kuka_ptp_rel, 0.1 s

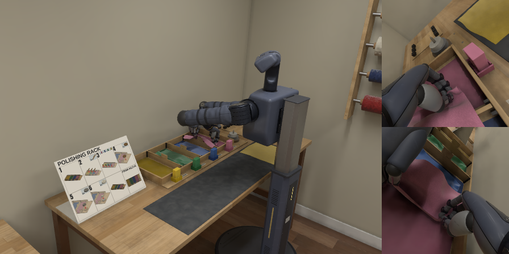R joints 63 7 -56 30 88 -75 -85, 638 -60 36, 0 0 -100, -9 100 0, 0, tips 16 48 120, 24 54 125, 5 36 119, -10 43 56, -22 42 51. L joints 74 17 -103 86 86 -36 -18, 473 -78 37, 0 0 -100, -9 100 0, 0, tips 18 -36 123, 23 -51 124, 7 -46 125, -10 -43 56, -22 -42 51. Torso joints 731. Base. Camera -887 1555 1009, 65 -66 -38, -71 -71 4

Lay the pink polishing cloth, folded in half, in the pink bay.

R: PTP_REL {A1 0.00, A2 0.11, A3 0.25, A4 -0.93, A5 0.09, A6 -0.15, A7 -1.06}
L: PTP_REL {A1 -0.30, A2 -1.18, A3 0.14, A4 -1.16, A5 -0.10, A6 -0.08, A7 0.10}
